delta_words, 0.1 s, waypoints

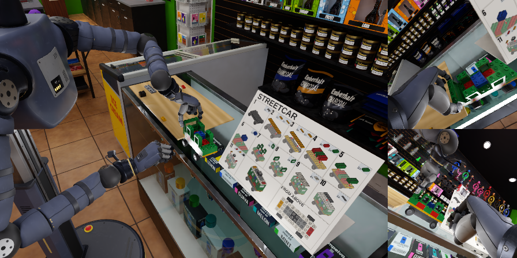R -74 601 698, 77 50 39, 45 -87 23, 0, tips 21 44 80, 18 47 124, 6 43 74, -10 40 66, -22 39 60. L -12 584 879, 2 100 -2, -88 1 -48, 39, tips 15 -10 124, 15 -83 126, 6 -45 63, -10 -43 56, -22 -42 51. Base. Camera 674, 0 58 82, 100 0 0

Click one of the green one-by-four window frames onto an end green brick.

R right 20 up 10 away 40t500501500i500500500m500500500r500500500l500500500 L down 2 cw 1 close 15t503474496i503525495m500501501r500500500l501501500 B500500500
